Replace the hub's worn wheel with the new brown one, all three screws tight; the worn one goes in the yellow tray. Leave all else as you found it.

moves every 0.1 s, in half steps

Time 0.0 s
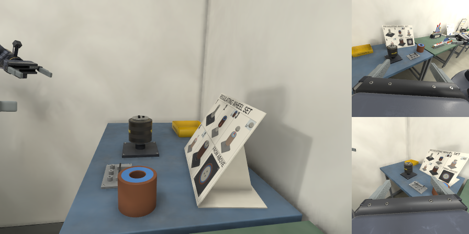C513 R408524365551515584586492449110e336450306 L359514475586527458456500410110e294449441

hold
R504498498500498500500 L510500501502500499500
R511496494500496500500 L524500503503500496500
R521492489498494501500 L549498503504500495500
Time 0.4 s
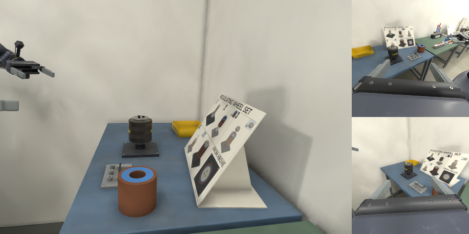C513 R410523364550515586587492451110e337450306 L363515476587526458456502410110e294449442

R530490484496490500500 L572496502506500494500
R534488479494488501500 L588496498507500492500
R538488473495488503500 L597496490506500490500
R540492469491488505500 L605494479504500491500
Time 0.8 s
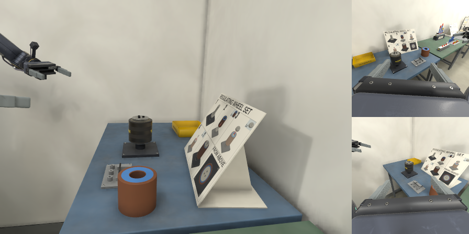C513 R418521359541520589591492459110e341451305 L383514475588523459456508411110e297450449

R540494465489488506500 L606492470503500494500
R542496459488488507500 L608492455503500494500
R543498454486490508500 L607492442
R540502451482492510500 L598494429500500500500
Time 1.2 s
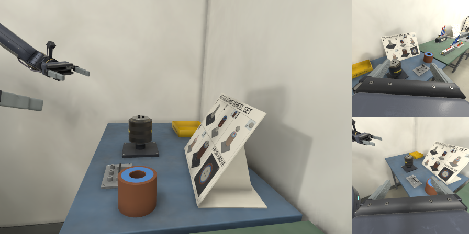C513 R427521350532531589595494468110e348452303 L407512464588521458455511411110e303450455

R538504448481494511500 L591498416
R536506444481496511500 L583502402500502504500
R535506442481498511500 L572506390499504507500
R533506443481500511500 L556510381500506512500
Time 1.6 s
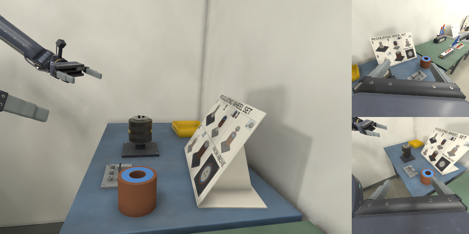C513 R436522337526547584596497472110e354453302 L425514442586525456453509412110e311451460

R528506446481502511500 L541516375500506513500
R521504455484502509500 L526520372501506515500
R516502466489502506500 L509524370503506519500
R507500480493502504500 L495528373504508520500
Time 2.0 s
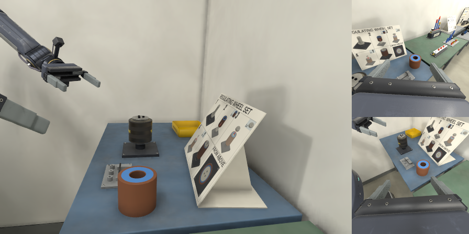C513 R440523329524556579596500471110e358455301 L430518418581534453448504414110e321451461

L481532381506510519500
R498498501 L470532391508510519500
L463534399511510519500
L465528419509510516500
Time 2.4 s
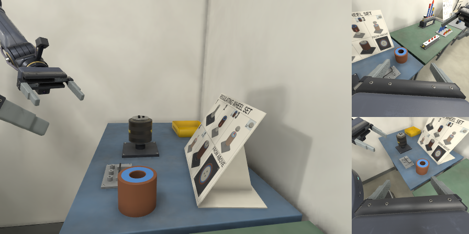C513 R441524328524558578595500470110e358455301 L424526391570550450441501419110e329451456

L469522439507508512500
L481512469
L490504490501502502500
hold
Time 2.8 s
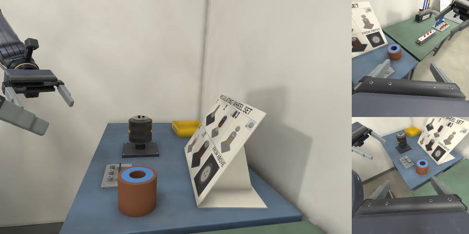C513 R441524328524558578595500470110e358455301 L421528385567554449439500421110e330450451

hold
hold
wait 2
R495496503 L496498500
hold
